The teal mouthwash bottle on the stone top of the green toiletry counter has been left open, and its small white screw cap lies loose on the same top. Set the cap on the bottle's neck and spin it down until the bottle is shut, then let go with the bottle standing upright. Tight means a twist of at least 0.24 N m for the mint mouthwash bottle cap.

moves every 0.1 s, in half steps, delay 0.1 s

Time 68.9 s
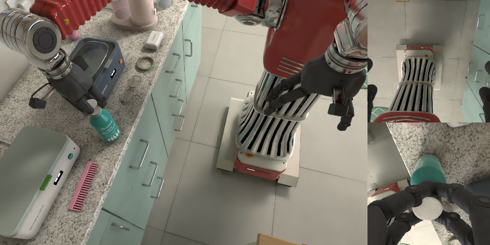C560 R434621338505600506421500561000t521499643i518510645m482510645r482488646e474571404 L560605321501600501403501526126t518574647i518426647m482426647r482574647e634579319

R499508504500542498500
R500506502500544498500
R497506504500542498500
R497506504500542500500
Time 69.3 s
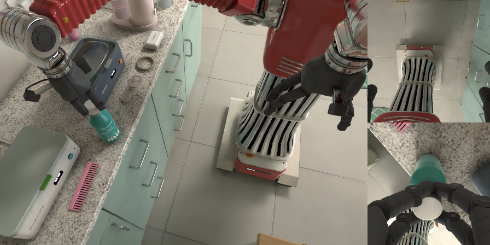C560 R435621338507600505442500582000t521499643i518510645m482510645r482488646e474570405 L560605321501600501403501526126t518574647i518426647m482426647r482574647e634579319

R497506504498542500500
R499508504498542498500
R499506504500536498500
hold
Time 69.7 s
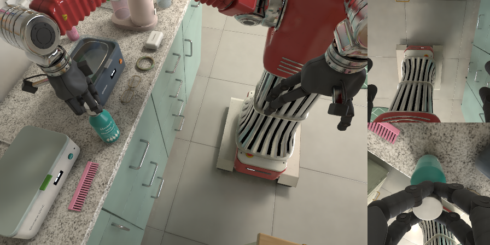C560 R435621338508600502467501595000t521499643i518510645m482510645r482488646e475569406 L560605321501600501403501526126t518574647i518426647m482426647r482574647e634579319

R500506502500508500500
R500506502
hold
R498508502
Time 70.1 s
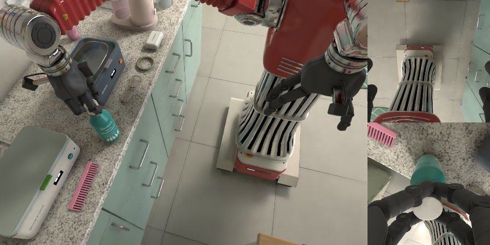C560 R435621338508600502471500596000t521499643i518510645m482510645r482488646e475569406 L560605321501600501403501526126t518574647i518426647m482426647r482574647e634579319

R498510502500504498500
R498512502502510498500
R498514502502516498500
R500514502502520498500
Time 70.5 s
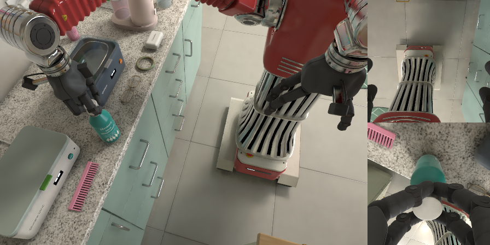C560 R435621338508600502479500598000t521499643i518510645m482510645r482488646e475569405 L561605321501600501403501526126t518574647i518426647m482426647r482574647e634579319

R498516502502526498500
R498516502502530498500
R498514502502536498500
R497514504502540498500
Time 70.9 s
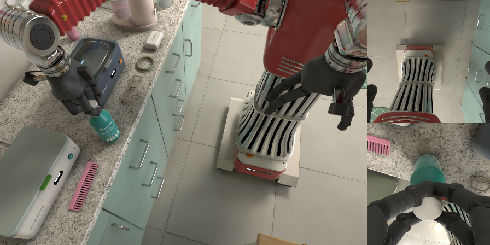C560 R435621338509600502498498600000t521500642i518510645m482510645r482488646e475568405 L561605321501600501403501526126t518574647i518426647m482426647r482574647e634579319

R497516504500542498500
R497516504500542500500
R497516504502542500500
R498514502502540498500
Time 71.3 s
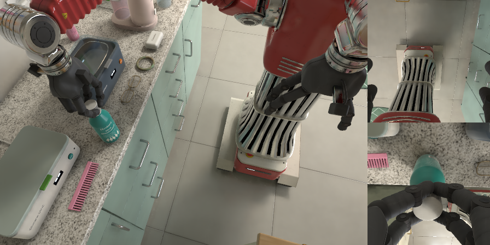C560 R435621338509600499527498596000t521500642i518510645m482510645r482488645e476567406 L561605321501600501403501526126t518574647i518426647m482426647r482574647e634579319

R497516504500542498500
R497516504500542498500
R497516504500542498500
R497516504502542500500
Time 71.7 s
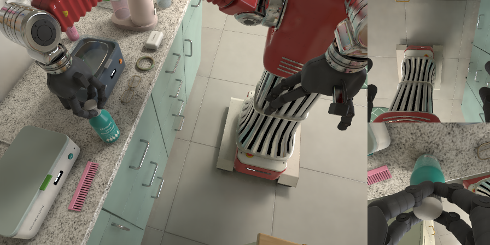C560 R435621338509600497554498584000t521500642i518510645m482510645r482488645e476566407 L561605321501600501403501526126t518574647i518426647m482426647r482574647e634579319

R497516504502542500500
R497516504500540498500
R497516504500540498500
R497516504502542498500
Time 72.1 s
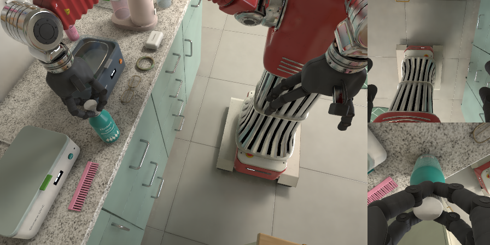C560 R435621338508600494576498566000t521500642i518510645m482509645r482488645e477564408 L561605321501600501403501526126t518574647i518426647m482426647r482574647e634579319

R497516504502542500500
R497516504500540500500
R497516504500540498500
R497516504502542498500
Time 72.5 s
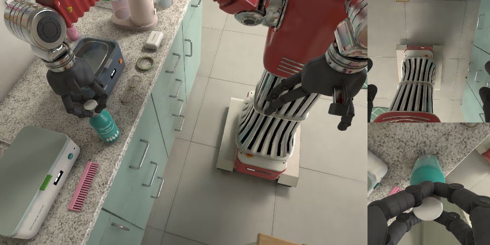C560 R435621338506600492591498541000t521500642i518510645m482509645r482488645e478562409 L561605321501600501403501526126t518574647i518426647m482426647r482574647e634579319

R497516504502542500500
R497516504502542500500
R497516506500540498500
R497516504500542498500
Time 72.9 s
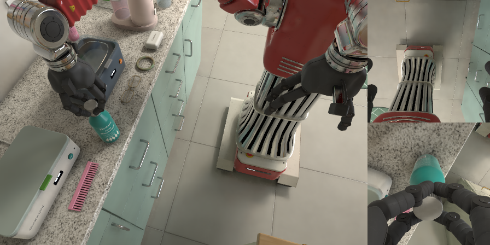C560 R435621337504600491600497509000t521500642i518510645m482510645r482488645e480560409 L561605321501600501403501526126t518574647i518426647m482426647r482574647e634579319

R497516504502542498500
R499516504502536500500
R497516504502520500500
hold
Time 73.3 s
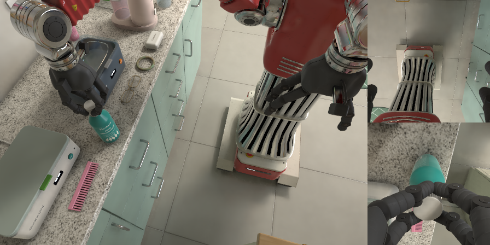C560 R435621337501600490599498489000t521500642i518510645m482509645r482488645e482558409 L561605321501600501403501526126t518574647i518426647m482426647r482574647e634579319

R497516504
hold
R497518504500502498500
R497520504502504498500
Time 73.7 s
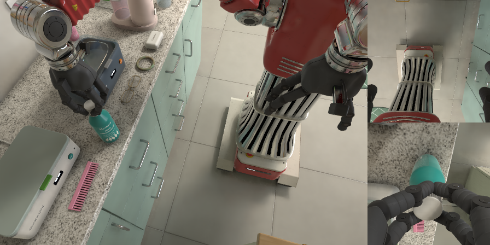C560 R435621337502599490599497488000t521500642i518510645m482510645r482488645e482558409 L561605321501600501403501526126t518574647i518426647m482426647r482574647e634579319

R497522504502508498500
R497522504502512498500
R497524504502516498500
R497524504502520498500
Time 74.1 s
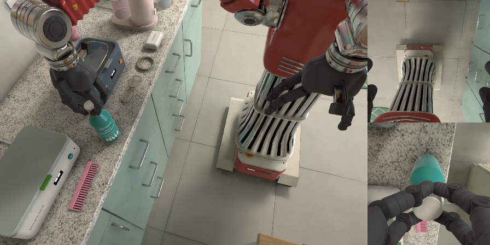C560 R435621337501600490598497481000t521500642i518510645m482509645r482488645e482557408 L561605321501600501403501526126t518574647i518426647m482426647r482574647e634579319

R499524504502524498500
R497524504502524498500
R497524504502524498500
R497526504502524498500
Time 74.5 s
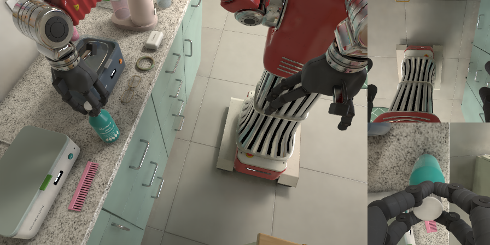C560 R435621337500600490593497465000t521500642i518510645m482509645r482488645e483556408 L561605321501600501403501526126t518574647i518426647m482426647r482574647e634579319

R499526504504524499500
R499524504504524499500
R497524504502524498500
R499526504502524498500
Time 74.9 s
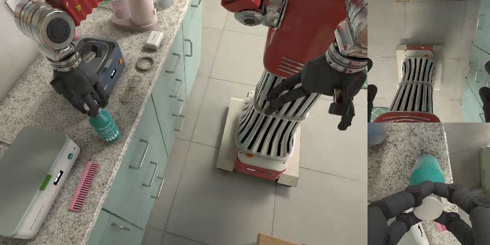C560 R435621337498600491585497447000t521500642i518510645m482509645r482488645e485555407 L561605321501600501403501526126t518574647i518426647m482426647r482574647e634579319

R499526504502524498500
R499526504502524498500
R497524504502524498500
R497526504502524498500
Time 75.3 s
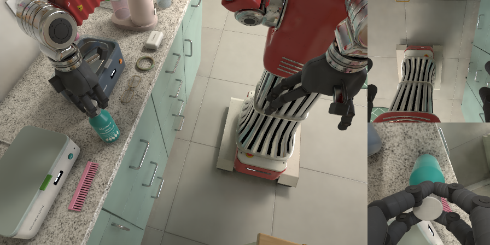C560 R435621337496600491577497436000t521500642i518510645m482509645r482488645e487553406 L561605321501600501403501526126t518574647i518426647m482426647r482574647e634579319

R499526504502524498500
R499524504502524498500
R497526504502522498500
R498526502502516498500
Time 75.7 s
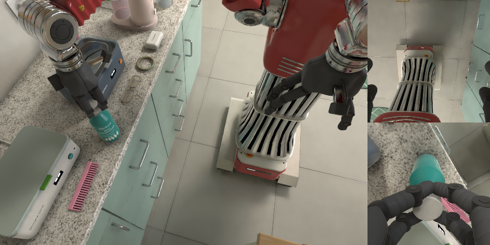C560 R435621337495600492565497424000t521500642i518510644m482509645r482488645e488552405 L561605321501600501403501526126t518574647i518426647m482426647r482574647e634579319

R498526502502512498500
R498526502502510498500
R497526504502508498500
R497526504502508498500
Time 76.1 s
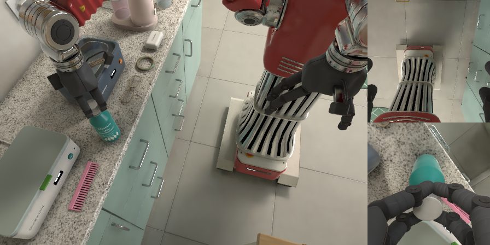C560 R435621337494600492560497420000t521500642i518510645m482509645r482488645e489552404 L561605321501600501403501526126t518574647i518426647m482426647r482574647e634579319

R497526504502510498500
R498526502502510498500
R498526502502508498500
R498526502502508498500
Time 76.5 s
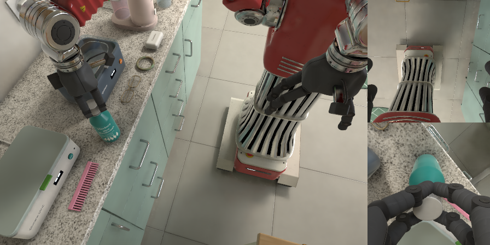C560 R435621337494600492555497417000t521500642i518510644m482509645r482488645e489551404 L561605321501600501403501526126t518574647i518426647m482426647r482574647e634579319

R498526502502510498500
R497526504502510498500
R495526503502508498500
R496526501502508498500
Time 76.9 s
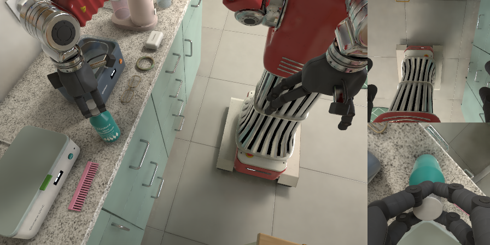C560 R435621337494600493550497414000t521500642i518510645m482509645r482488645e490551403 L561605321501600501403501526126t518574647i518426647m482426647r482574647e634579319

R496526501502510498500
R495524503502510498500
R495526503502508498500
R497526504502508498500
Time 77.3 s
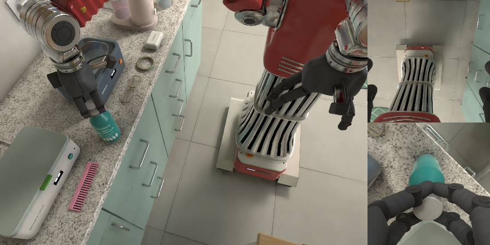C560 R435621337494600493546497411000t521500642i518510645m482509645r482488645e490551403 L561605321501600501403501526126t518574647i518426647m482426647r482574647e634579319

R497526504502512498500
R497526504502518498500
R497524504502520498500
R497526504502516498500
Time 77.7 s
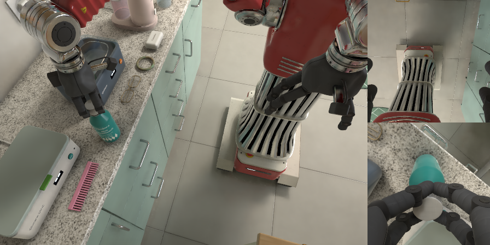C560 R435621337493600494536497407000t521500642i518510645m482509645r482488645e492550402 L561605321501600501403501526126t518574647i518426647m482426647r482574647e634579319

R497526504502512498500
R497526504502510498500
R495526503502510498500
R495526503503510496500
